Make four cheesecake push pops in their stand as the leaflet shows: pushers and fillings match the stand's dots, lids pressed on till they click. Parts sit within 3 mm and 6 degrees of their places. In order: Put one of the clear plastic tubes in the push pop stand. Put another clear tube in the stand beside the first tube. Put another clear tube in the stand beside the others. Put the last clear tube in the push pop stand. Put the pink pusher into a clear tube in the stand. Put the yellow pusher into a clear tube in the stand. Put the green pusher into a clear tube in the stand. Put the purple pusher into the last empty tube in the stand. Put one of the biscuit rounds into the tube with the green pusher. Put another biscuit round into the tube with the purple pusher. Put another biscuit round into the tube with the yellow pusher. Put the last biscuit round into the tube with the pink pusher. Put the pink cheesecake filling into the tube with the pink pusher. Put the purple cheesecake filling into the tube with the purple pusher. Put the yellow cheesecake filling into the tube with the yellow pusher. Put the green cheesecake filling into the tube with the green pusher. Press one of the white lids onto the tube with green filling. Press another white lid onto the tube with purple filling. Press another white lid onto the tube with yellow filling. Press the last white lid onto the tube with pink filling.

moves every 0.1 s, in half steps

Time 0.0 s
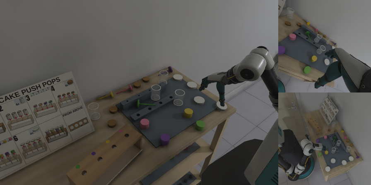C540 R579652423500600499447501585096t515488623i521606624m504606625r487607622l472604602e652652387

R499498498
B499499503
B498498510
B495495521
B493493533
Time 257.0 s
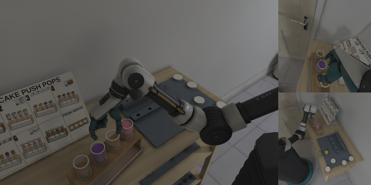C540 R477641363508597479405501469040t515509624i515584625m506544574r490540566l479539560e561632364

R542502551497526497500
R547502555497530497500
R552506558496534499500
R558508560496538499500
R562510561497540497500
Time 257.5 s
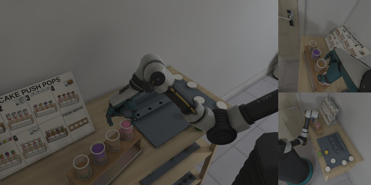C540 R489643378502597474400501497040t515509624i515584625m506544574r490540566l479539560e571642372

R565512562499540498500
R568514561499540498500
R570516561499542498500
R570520561501542496500
R573524564502542494500
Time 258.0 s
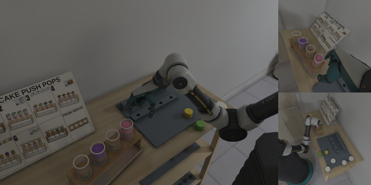C540 R505648393495596474405503532040t515509624i515584625m506544574r490540566l479539560e587652382

R576530563504540493500
R578532562504540493500
R577536559506540493500
R576538561506542493500
R577540559507540491500
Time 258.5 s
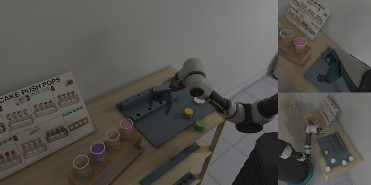C540 R524657410492598480423506563040t515509624i515584625m506544574r490540566l479539560e609656394

R579540558509540492500
R578544555509540492500
R578550555507540490500
R577552557507540490500
R577552559507538490500
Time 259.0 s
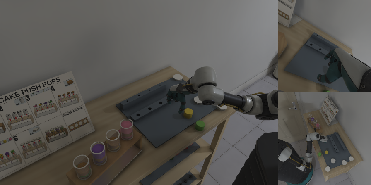C540 R541668423493599487446507584040t515509624i515584625m506544574r490540566l479539560e632652407

R575552557509538490500
R572552554510534488500
R564548547509532490500
R556542543509526492500
R546542534508522494500
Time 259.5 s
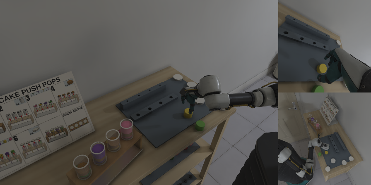C540 R560682437499600496474503596040t515509624i515584625m506544574r490540566l479539560e647644415

R538542527507516496500
R523542515505510497500
R510538507
R502530501502502499500
R500520500
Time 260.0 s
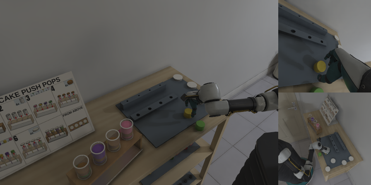C540 R565691441501600499480501598040t515509624i515584625m506544574r490540566l479539560e651645412

R499510498
R498504499
hold
hold
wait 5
R495500496
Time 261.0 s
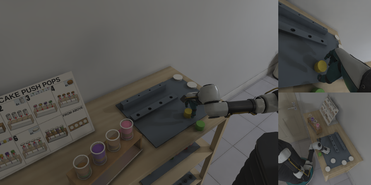C540 R565692441501600500480501598040t515509624i515584625m506544574r490540566l479539560e651646410

hold
hold
hold
R494500498t500505500i500495500
R492502498r500500499l500500499
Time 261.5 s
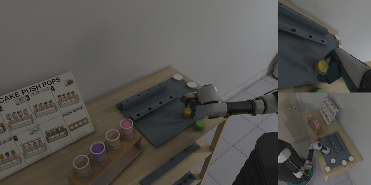C540 R564693441501600500480501598039t515510624i515583625m506544574r490540566l479539560e650647409

Rr500501500l500499500
R494498498t500503500i500496500r500500499
Rt500499500i500499500r500500501
Rt500504500i500495500m500500499r500500499l500500499
Rt501500500i500501500m500500501r500500501l500501500
hold
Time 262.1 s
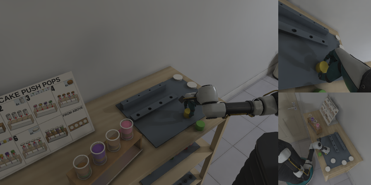C540 R563693441501600500480501598030t515516624i515577625m506544574r490540566l479539559e649648408

R499498498t500498500m500500501
hold
Rr500500499
Rt500505500i500495500
R501498498
Rt500505500i500495500
R500496500t500504500i500495500
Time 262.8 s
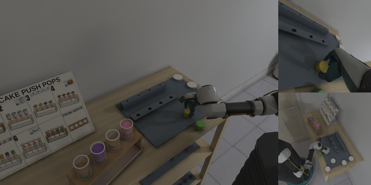C540 R564693441501600500480501598026t515518624i515574625m506544575r490540566l479539560e649648408

R500496500t500499500
Rt500502500i500498500m500500499
Rt501507499i501494499m500500497r500501498l500500498
Rt501509499r500500497
Rt500509499i500493499m500500497r500500497l501500497
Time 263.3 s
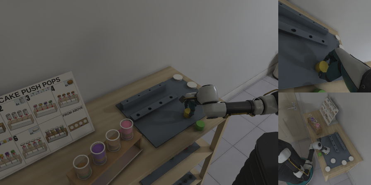C540 R564693441501600500480501598024t515519624i515572625m506544572r490540564l478540558e649648409

Ri500493499m500500497r500500497
Rm500500497r500500497l501501498
Rm500500497r500500497l500500498
hold
Rm500500497r500501498l500500498
hold
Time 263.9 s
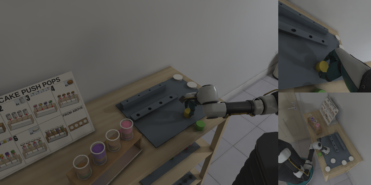C540 R564693441501600500480501598024t515520625i515573626m507544567r490540559l479540554e649648409

hold
R498490499i501492499m500501499r500501499l500501499
R498480499
R495470496500498500500
R491462493498496499500
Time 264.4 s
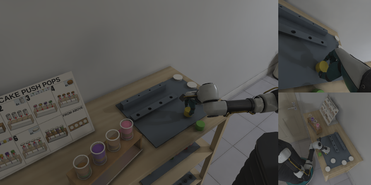C540 R563690441501600499480501598024t515520625i515573626m507545565r490542558l478541553e649646411

R481458486498490499500
R467456478498484499500
R452456470498478501500
R444454463496472501500
R439452458498468501500
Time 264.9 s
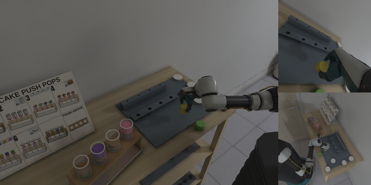C540 R555680436500600497466503594024t515520625i515573626m507545565r490542558l478541553e643647412

R434448454498464501500
R430446453499462504500
R426442452499460504500
R421444448499458504500
R417444447498458501500
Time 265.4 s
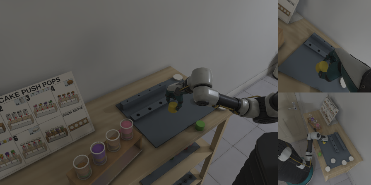C540 R538668425499600496437503578024t515520625i515573626m507545565r490542558l478541553e626655402

R416448445498460501500
R416448443498460501500
R417446441498460501500
R419442442499458504500
R423440441501458504500
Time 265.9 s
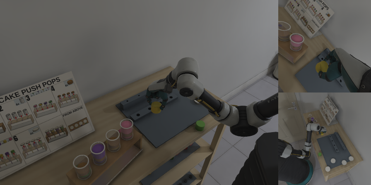C540 R517655412500600494415503552024t515520625i515573626m507545565r490542558l478541553e600655389

R430444440501460504500
R430452440501460502500
R430462440502460501500
R426468439504460501500
R425474435504460501500
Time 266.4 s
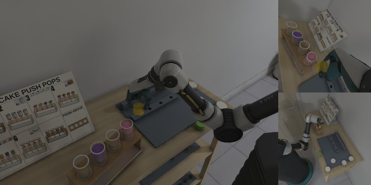C540 R499645398501600496402502520024t515520625i515573626m507545565r490542558l478541553e579648378

R430480432502460501500
R436486432502462501500
R445490437504466501500
R452492441504470501500
R461498445503474503500
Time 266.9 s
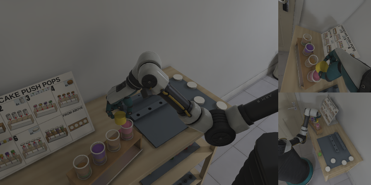C540 R483642383502600499401502489024t515520625i515572626m507545565r490542558l478541553e567639368

R468504453501478502500
R479516465502484501500
R488522478502490501500
R496524486
R500516492
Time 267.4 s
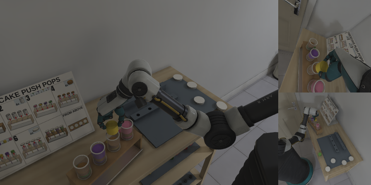C540 R478647376502600501403502477024t515520625i515572626m507545565r490542558l478541553e566637363

R503510497
hold
R502500501
hold
hold
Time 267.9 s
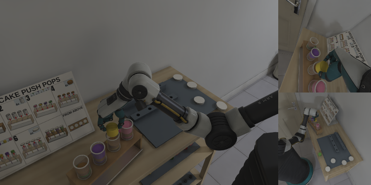C540 R478649376501600501403502477024t515520625i515572626m507545565r490542558l478541553e566638363

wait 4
R505494497
hold
hold
hold
R501496496
R502496494499500502500
R502496492
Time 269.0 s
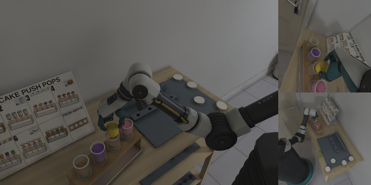C540 R478648375501600501403501477024t515520625i515572626m507545565r490542558l478541553e567638363

R503498490501500502500
R502498492501500502500
R504500495
hold
hold
